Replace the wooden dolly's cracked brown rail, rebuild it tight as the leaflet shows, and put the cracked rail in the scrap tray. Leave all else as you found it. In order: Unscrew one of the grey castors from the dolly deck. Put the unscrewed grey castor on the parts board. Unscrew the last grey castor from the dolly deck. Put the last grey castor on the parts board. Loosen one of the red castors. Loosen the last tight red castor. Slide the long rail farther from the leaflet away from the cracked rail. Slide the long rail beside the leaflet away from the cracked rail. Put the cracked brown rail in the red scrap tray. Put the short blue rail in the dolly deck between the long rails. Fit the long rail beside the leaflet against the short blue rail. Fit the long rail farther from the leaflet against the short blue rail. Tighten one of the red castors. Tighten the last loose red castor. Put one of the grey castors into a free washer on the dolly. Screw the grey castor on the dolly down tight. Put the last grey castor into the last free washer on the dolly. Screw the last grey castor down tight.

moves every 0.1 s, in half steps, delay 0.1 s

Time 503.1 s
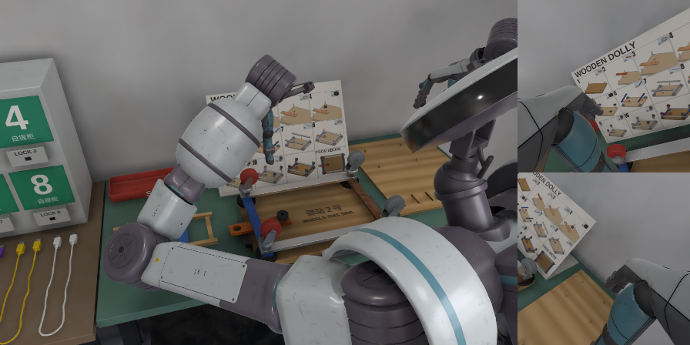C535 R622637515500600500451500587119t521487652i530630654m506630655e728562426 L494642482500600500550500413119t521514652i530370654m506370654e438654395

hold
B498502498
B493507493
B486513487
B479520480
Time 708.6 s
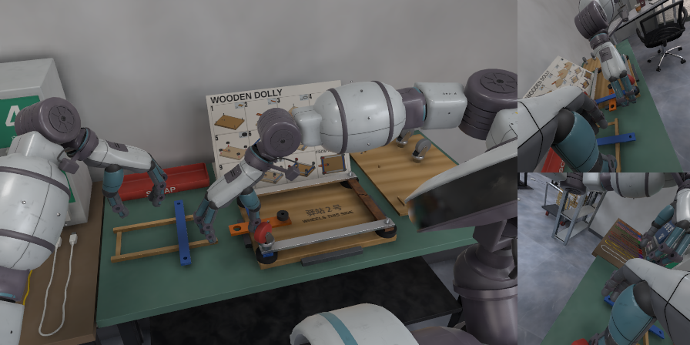C535 R480663424500600500403500475074t520512654i530606655m506606654e617600447 L431642424500600500418500443050t521477653i530407655m506407654e402642317

R520500481t503498500
R526500485t503497499e523492499
R530498491t502496499
R531498495
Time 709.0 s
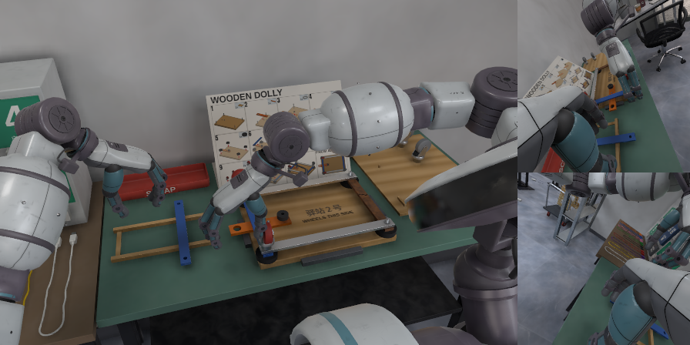C535 R485663420500600500403500475073t523512653i530606655m506606654e622598447 L431642424500600500418500443050t521477653i530407655m506407654e402642316

R530500503t500496500
R531502510t499496500e532502499
R527502513
R526500518t498497500
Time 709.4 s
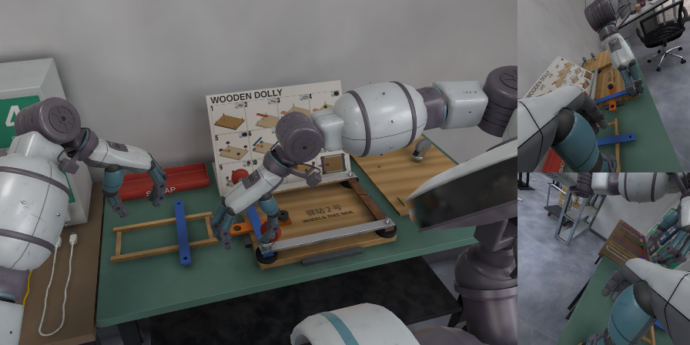C535 R491663420500600500403500475076t523510653i530606655m506606654e628598447 L431642424500600500418500443050t521477653i530407655m506407654e402643317

R521500521
R516500524t498498500
R510500528e513504500
R506500529t498499500
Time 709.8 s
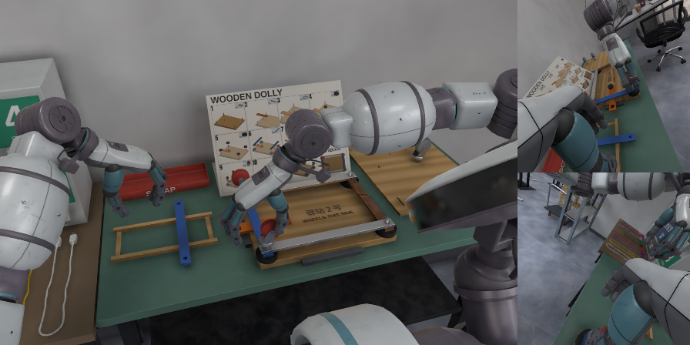C535 R495663425500600500403500475078t523508653i530606655m506606654e632600447 L431642424500600500418500443050t521477653i530407655m506407654e402643317

R499500531t497500500
R493500529
R488500526t497501500
R485502522
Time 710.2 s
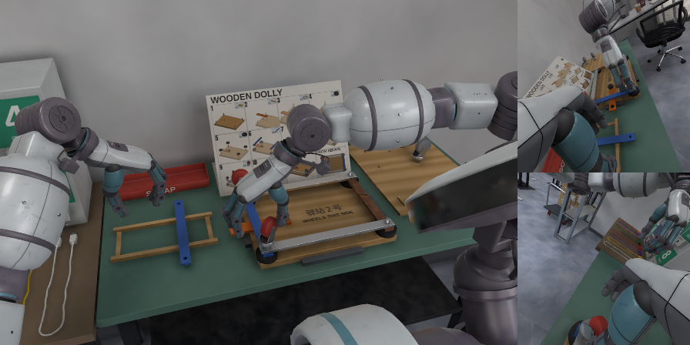C535 R495663431500600500403500475078t521508653i530606655m506606654e632602447 L431642424500600500418500443050t521477653i530407655m506407654e402643317

R481500521t498502500
R478500518e477498501
R473500513t499503500
R471500506
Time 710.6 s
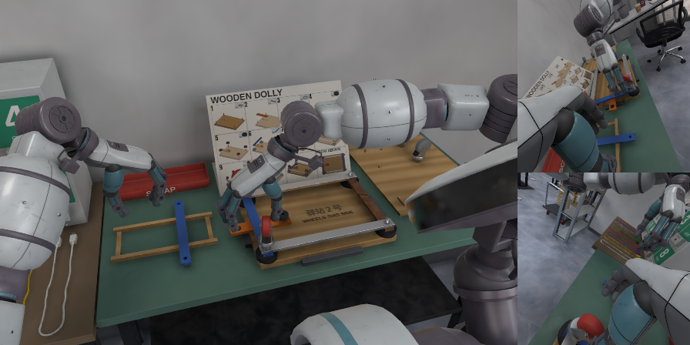C535 R492663434500600500403500475078t520508653i530606655m506606654e629603447 L431642424500600500418500443050t521477653i530407655m506407654e401643317

R470500501t500503500
R471500497t500503500
R472500489
R474500483t501503500e473492498
